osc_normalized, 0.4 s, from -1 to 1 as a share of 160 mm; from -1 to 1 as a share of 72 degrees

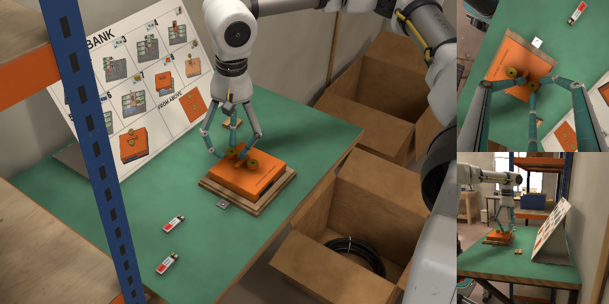R 495 -215 916, 0 0 -100, 100 -4 0, 36, tips 0 -24 200, 21 12 199, -22 12 200. Camera 94 429 1582, 40 -63 -66, -85 -53 -1

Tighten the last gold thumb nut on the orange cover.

[0.002, -0.001, -0.022, 0.002, 0.000, 0.308, 0.59, 0.000, 0.000, 0.000, 0.000, 0.000, 0.000, 0.000, 0.000, 0.000]
